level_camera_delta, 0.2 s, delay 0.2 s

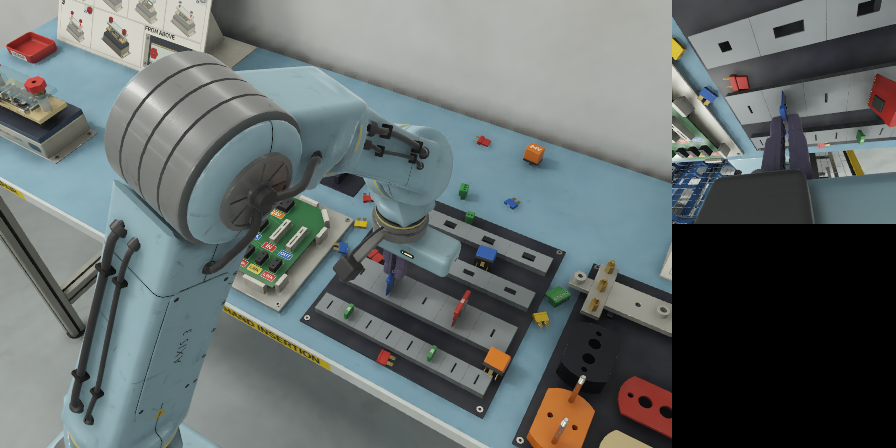R 48 649 505, -5 100 3, 84 6 -54, 5. Camera 703, -3 74 67, 100 5 0

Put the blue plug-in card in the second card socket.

R498485501500500500495
